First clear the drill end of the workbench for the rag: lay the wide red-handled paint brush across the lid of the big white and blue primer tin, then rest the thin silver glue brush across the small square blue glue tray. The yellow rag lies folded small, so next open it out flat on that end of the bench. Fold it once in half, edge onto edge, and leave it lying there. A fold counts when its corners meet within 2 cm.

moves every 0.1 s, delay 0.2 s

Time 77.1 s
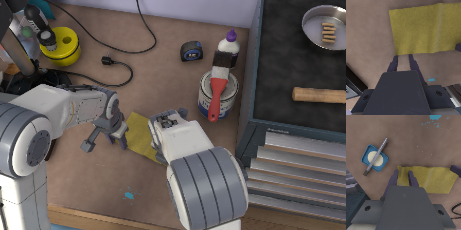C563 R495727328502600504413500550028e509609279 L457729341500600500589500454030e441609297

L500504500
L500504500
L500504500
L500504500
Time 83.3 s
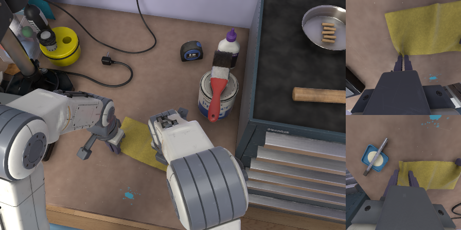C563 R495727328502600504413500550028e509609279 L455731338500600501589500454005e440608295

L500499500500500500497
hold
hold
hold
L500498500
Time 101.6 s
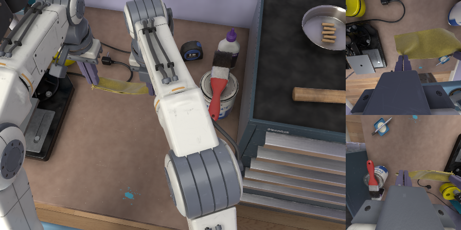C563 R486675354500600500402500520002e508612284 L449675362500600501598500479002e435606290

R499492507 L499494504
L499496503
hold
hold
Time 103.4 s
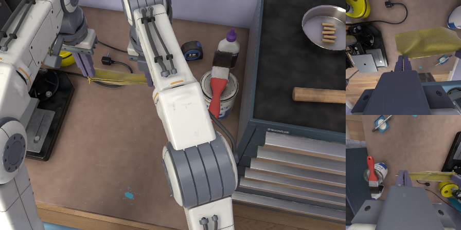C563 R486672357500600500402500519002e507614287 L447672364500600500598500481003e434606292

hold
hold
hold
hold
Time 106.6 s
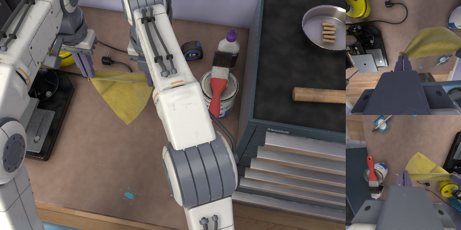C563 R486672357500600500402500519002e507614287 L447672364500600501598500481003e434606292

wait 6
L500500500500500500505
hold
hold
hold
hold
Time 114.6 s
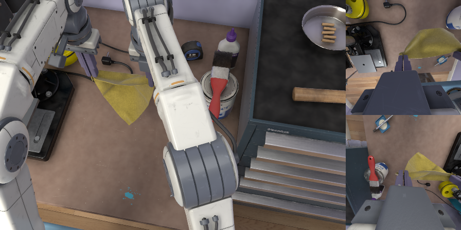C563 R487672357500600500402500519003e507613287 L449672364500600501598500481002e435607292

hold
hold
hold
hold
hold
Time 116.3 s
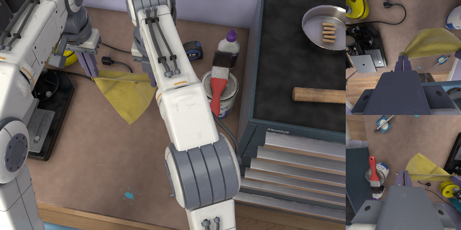C563 R489672356500600500402500519003e508613286 L449672365500600501598500481002e435607293

R506500499
R505500499
hold
R502500500500500500509
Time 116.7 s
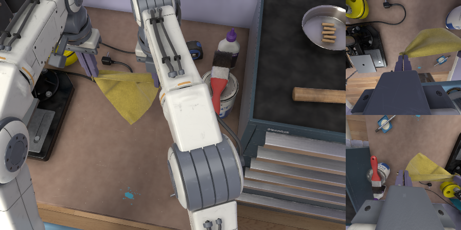C563 R490672356500600500402500519003e509612285 L449672365500600500598500481003e435607293

hold
hold
hold
hold
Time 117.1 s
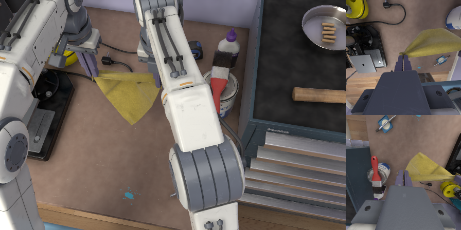C563 R491672356499600500402500519003e509612285 L449672364500600500598500481003e435607293

hold
R502500499
R503500499
hold
R503499499
R503499499500500499509
hold
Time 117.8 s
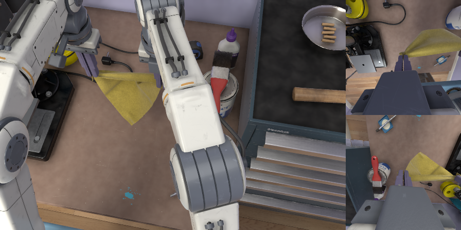C563 R491672356499600500402499519003e509612285 L450672364500600500598500481003e435607293

hold
hold
R502500500499500499509
hold
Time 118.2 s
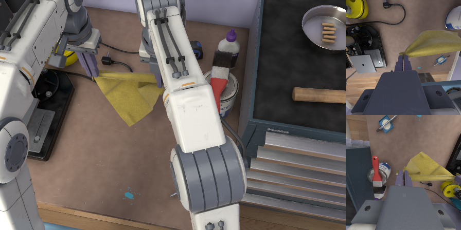C563 R492672356500600500402500519003e509612285 L450672364501600500598500481003e435607293

hold
R501500500500501499509
hold
hold
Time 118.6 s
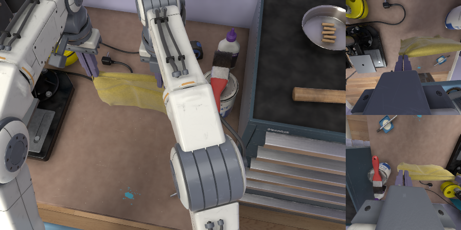C563 R492672356500600499402500519003e509612285 L450672364501600500598500481003e435607292

R501500499500500500500
hold
hold
hold
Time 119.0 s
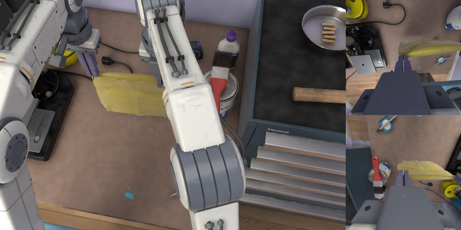C563 R492672356500600500402500519003e509612285 L450672364501600500598500481003e435607293

hold
hold
hold
hold
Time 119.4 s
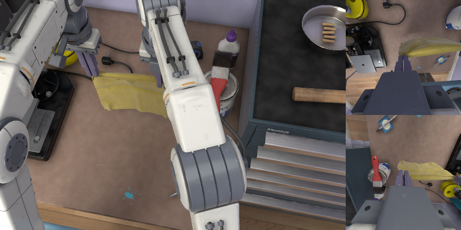C563 R492672356499600500402499519003e510612285 L450672364501600500598500481003e435607293

hold
R503500499
R504500499
R505500499
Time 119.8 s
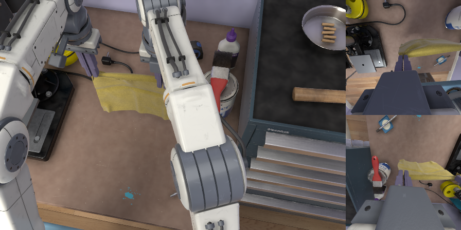C563 R492672356499600500402499519003e510612285 L450672364501600500598500481003e435607293

R505500499500500499509
hold
R503500500500500499509
R503500500
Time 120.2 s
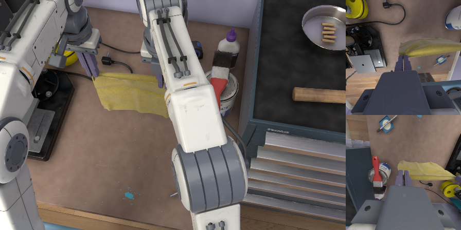C563 R492672356499600500402499519004e510612284 L450672364501600500598499481003e435607293

R503500500500500499509
hold
R502500500500501499509
hold
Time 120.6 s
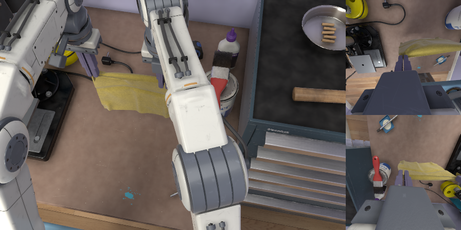C563 R493672356499600500402499518004e510612284 L450672364501600500598499481003e435607292

R502500500499500499509
hold
R502500499500500499509
hold
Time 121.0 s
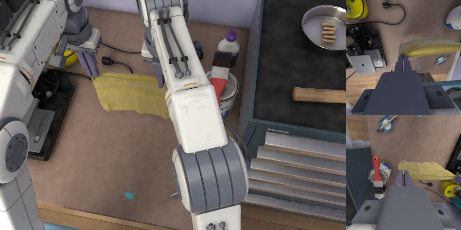C563 R493672356499600500402499519005e510612285 L450672364501600500598499481003e435607292

R502500499500501499509
hold
R502500500500500499509
hold
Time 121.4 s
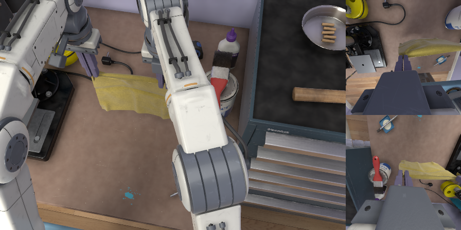C563 R493672356499600500402499519005e510612284 L450672364501600500598499481003e435607293

R500500500500500500497
R500500500
hold
hold
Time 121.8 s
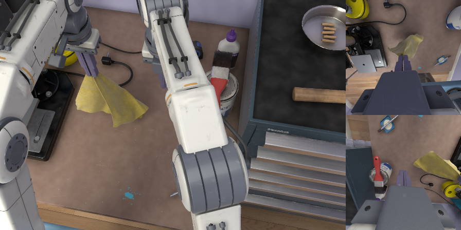C563 R493672356500600500402500519000e510612284 L449672365500600501598500481002e435607293

hold
hold
hold
hold
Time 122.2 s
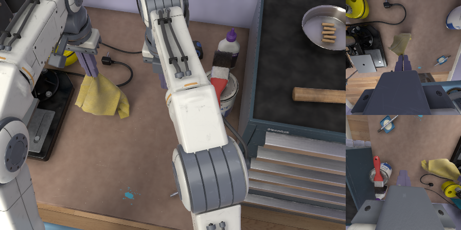C563 R493672356500600500402500519000e510612284 L449672365500600501598500481002e435607293

hold
hold
hold
hold
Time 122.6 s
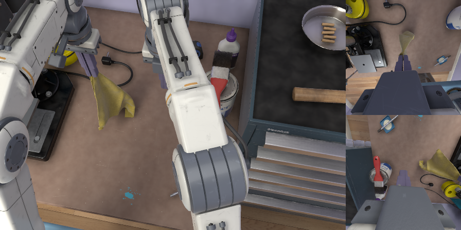C563 R493672356500600500402500519000e510612284 L449672365500600501598500481002e435607293

hold
hold
hold
hold
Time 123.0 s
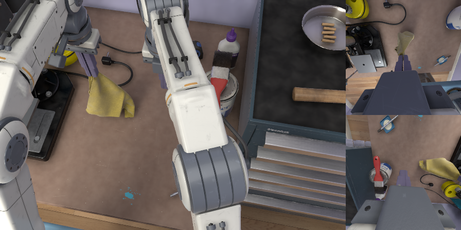C563 R493672356500600500402500519000e510612284 L449672365500600501598500481002e435607292

hold
hold
hold
hold
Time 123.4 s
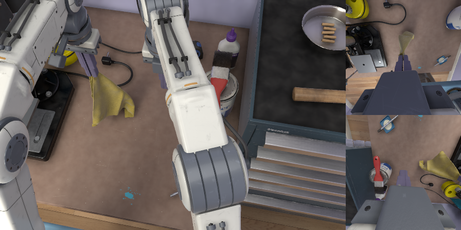C563 R493672356500600500402500519000e510612284 L449672365500600501598500481002e435607292

hold
hold
hold
hold
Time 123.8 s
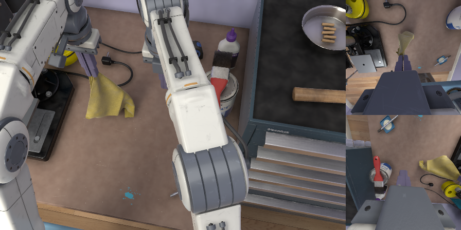C563 R493672356500600500402500519000e510612284 L449672365500600501598500481002e435607292

hold
hold
hold
hold
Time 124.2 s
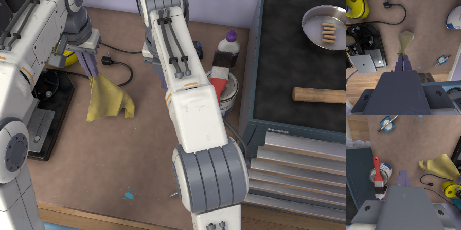C563 R493672356500600500402500519000e510612284 L449672365500600501598500481002e435607292

hold
R500500499499502500500 L500496498500498500500
R499501497498505500507 L500492497500496500500
R499501496497507500500 L499488496500494500500
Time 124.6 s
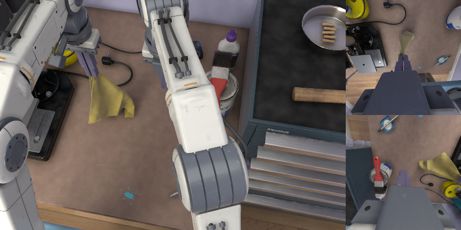C563 R493672356500600500402500519000e510612284 L449672365500600500598500481002e435607292

R498502495497508501500 L498485495500492500500
R498502495497509501500 L498482494500491500500
R498502494496510501505 L498480494500490500500
R499502494496510501500 L497480493500489500500
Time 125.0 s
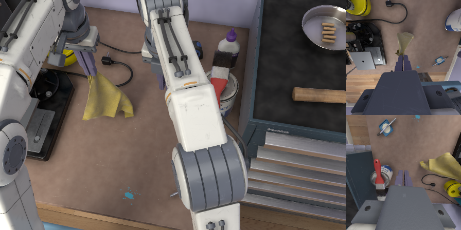C563 R493672355499600496404500527004e510612285 L449668363500600501599500488002e435606291

R499502494496511502500 L497481494500488500500
R498502494496511502500 L497485494500487500500
R498503494495512502504 L497490494500486500500
R497503493495512503500 L497494494500485500500
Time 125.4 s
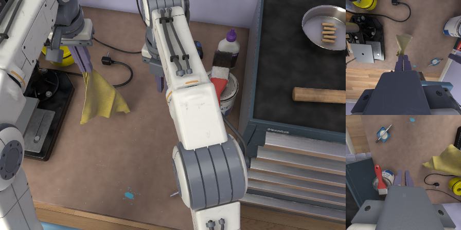C563 R492673353497600492408500539008e510612286 L448661361500600501600500501002e434605289

R497503493495513503503 L497495494500485500500
R497503493496513503500 L497496494500484500500
R496504494496514503500 L497496494500483500500
R496505494496514503500 L497497494500482500500
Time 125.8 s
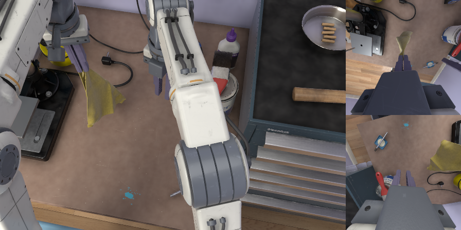C563 R491674350492599487414500552015e511612286 L447659359500600501598500518002e434604287

R496505494495514504505 L497497494500482500500
R496505493495514504500 L496498494500482500500
R496506493495514504503 L496498494500482500500
R496506494496514504500 L496498495500481500500
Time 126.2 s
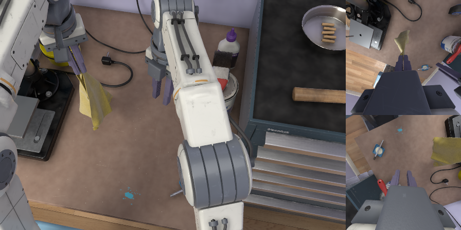C563 R490676348486598484424500565020e512612286 L446658357500600501592500538002e433604285

R496507494496515504500 L497498495500480500500
R496506495496515504500 L497498495500480500500
R496506495496515504505 L498498495500480500500
R495506495496514505500 L498499496500480500500
